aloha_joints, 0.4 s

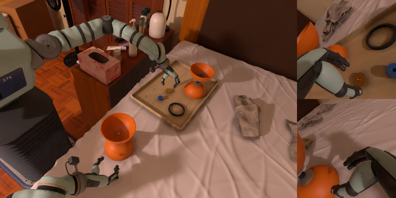R joints 79 42 -52 88 -113 48 -117, 633 42 53, -27 85 -46, 94 12 -33, 48, tips 13 9 105, 17 70 105, 3 70 105. L joints 64 97 -50 82 96 -57 48, 621 550 57, 0 -1 -100, -94 -34 1, 49, tips 13 -9 105, 18 -70 105, 3 -70 106. Torso joints 79. Base. Camera 837 -127 687, -29 61 -74, 85 52 9
[1.115, 1.686, -0.867, 1.431, 1.668, -0.988, 0.832, 0.61, 0.013, -0.009, 0.105, 0.018, -0.070, 0.105, 0.003, -0.070, 0.106, 1.383, 0.741, -0.906, 1.540, -1.970, 0.843, -2.048, 0.60, 0.013, 0.009, 0.105, 0.017, 0.070, 0.105, 0.003, 0.070, 0.105, 0.079, 0.000, 0.000, 0.000]

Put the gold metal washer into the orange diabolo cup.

[1.092, 1.664, -0.872, 1.401, 1.644, -0.945, 0.808, 0.61, 0.013, -0.009, 0.105, 0.018, -0.070, 0.105, 0.003, -0.070, 0.106, 1.382, 0.740, -0.906, 1.539, -1.969, 0.842, -2.050, 0.60, 0.013, 0.010, 0.105, 0.017, 0.069, 0.105, 0.003, 0.071, 0.105, 0.079, 0.000, 0.000, 0.000]
